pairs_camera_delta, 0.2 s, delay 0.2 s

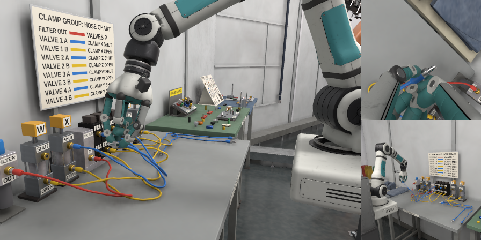R -136 44 608, -24 97 -8, -84 -16 52, 13, tips 0 -13 148, -20 6 93, 8 12 149, -9 13 149, 12 4 124. Base. Camera 393, 1 -98 -22

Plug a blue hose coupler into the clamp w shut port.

position x=-23 y=+4 z=+5 rotation rx=+0.9 ry=+9.2 rz=+1.8 grip=-13 thumb thumb_x=+0 thumb_y=+5 thumb_z=-2 index index_x=+0 index_y=+0 index_z=+0 middle middle_x=+0 middle_y=-3 middle_z=-1 ring ring_x=+0 ring_y=-3 ring_z=-1 little little_x=+0 little_y=+0 little_z=+0 | base forward=+0 left=+0 turn_left=+0.0
